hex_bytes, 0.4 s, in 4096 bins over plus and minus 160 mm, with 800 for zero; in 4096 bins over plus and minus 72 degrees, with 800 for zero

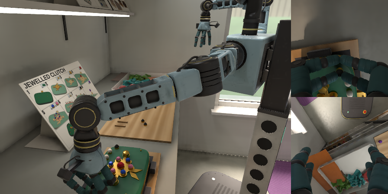R 362 149 1308, 0 100 0, -62 0 -78, 112, tips 19 -66 131, 19 66 131, -19 66 131, -19 -66 131. L -141 415 387, -3 99 -10, -94 0 35, 0, tips 19 7 108, 19 -6 108, -19 -10 109, -19 11 109. Base. Camera 476, 0 36 93, 100 0 0

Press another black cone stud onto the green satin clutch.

8008008008008008000008008008008008008008008008008008008007F67F58438047D7800FFF800800800800800800800800800800800800800800800
